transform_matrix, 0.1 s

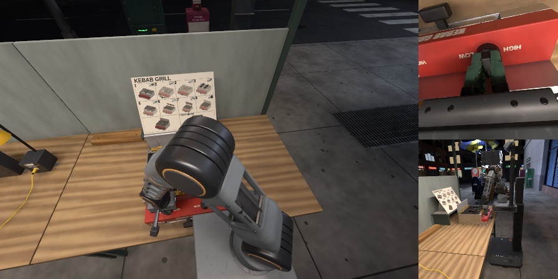R 235 303 122, 0 0 -100, -1 100 0, 11. Base. Head -8 50. Camera 16 156 802, 64 -9 -77, -14 -99 0
matrix: -1.000 -0.008 -0.004 0.235 -0.008 1.000 0.000 0.303 0.004 0.000 -1.000 0.122; gripper: 0.011
base: 0.000 0.000 0.000
head: -0.142 0.873

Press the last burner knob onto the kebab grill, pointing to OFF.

matrix: -1.000 -0.008 -0.004 0.234 -0.008 1.000 0.000 0.302 0.004 0.000 -1.000 0.120; gripper: 0.000
